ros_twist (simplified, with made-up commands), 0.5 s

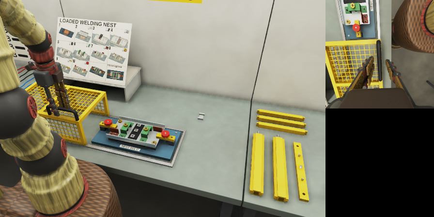R 316 148 1011, 1 0 -100, -100 6 -1, 39. Camera -364 -461 1603, 77 22 -60, 25 -97 -2

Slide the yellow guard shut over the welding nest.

twist: {linear: {x: 0.000, y: 0.000, z: -0.001}, angular: {x: 0.00, y: 0.00, z: 0.00}}
gripper: {position: 0.008}
